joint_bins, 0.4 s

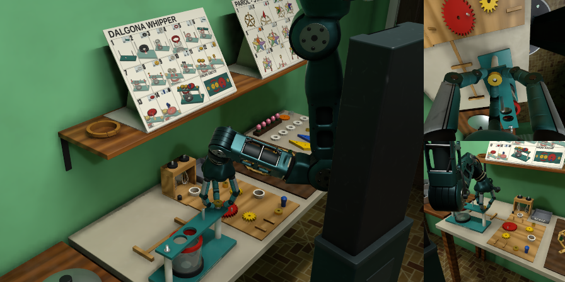R joints -38 -16 124 -36 -90 -119, 298 84 945, 0 0 -100, -87 50 0, 31, tips 0 -24 152, 21 12 152, -21 12 152. Torso joints 832. Base. Camera -525 797 1698, 68 -57 -45, -64 -77 0

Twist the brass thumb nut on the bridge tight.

136 121 133 144 153 95 55 128 128 128 128 128 128 128 128 128 128 128 128 128
